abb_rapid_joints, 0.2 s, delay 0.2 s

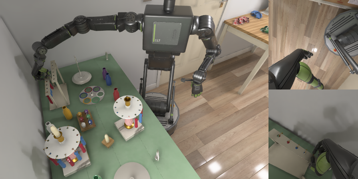R joints 54 87 -68 49 88 -58 24, 319 -772 896, -14 21 -97, 48 -84 -25, 3, tips 18 33 106, 18 58 109, 6 44 65, -9 41 58, -21 41 52. L joints -32 31 -13 126 16 -103 33, 84 267 699, -78 7 -62, -62 -20 76, 96, tips 15 12 123, 21 -106 124, 4 -106 125, -13 -107 122, -28 -104 102. Torso joints 427. Base. Camera 1026 -65 1630, -68 -10 -73, -13 99 -1
T_ROB_R: MoveAbsJ [53.7,87.2,-68.0,49.2,88.2,-57.7,24.4], vmax, fine, tool0;
T_ROB_R: g_MoveTo 2.8;
T_ROB_R: Set_thumb [17.8,33.3,106.3];
T_ROB_R: Set_index [18.4,58.4,108.8];
T_ROB_R: Set_middle [6.4,43.6,64.7];
T_ROB_R: Set_ring [-9.4,40.8,58.1];
T_ROB_R: Set_little [-21.3,40.7,52.5];
T_ROB_L: MoveAbsJ [-32.4,31.3,-13.3,126.1,15.6,-102.8,33.1], vmax, fine, tool0;
T_ROB_L: g_MoveTo 96.0;
T_ROB_L: Set_thumb [15.1,12.0,123.1];
T_ROB_L: Set_index [21.1,-105.7,124.2];
T_ROB_L: Set_middle [4.0,-106.2,125.3];
T_ROB_L: Set_ring [-12.5,-106.9,121.5];
T_ROB_L: Set_little [-28.1,-104.4,102.2];
Set_torso [426.9];
Set_base [0.0,0.0,0.0];

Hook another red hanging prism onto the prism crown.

T_ROB_R: MoveAbsJ [54.7,87.1,-67.1,48.8,87.2,-59.0,24.0], vmax, fine, tool0;
T_ROB_R: g_MoveTo 0.0;
T_ROB_R: Set_thumb [18.0,35.5,104.8];
T_ROB_R: Set_index [19.4,52.3,105.8];
T_ROB_R: Set_middle [6.4,44.1,63.1];
T_ROB_R: Set_ring [-10.4,42.0,55.8];
T_ROB_R: Set_little [-21.1,41.2,51.9];
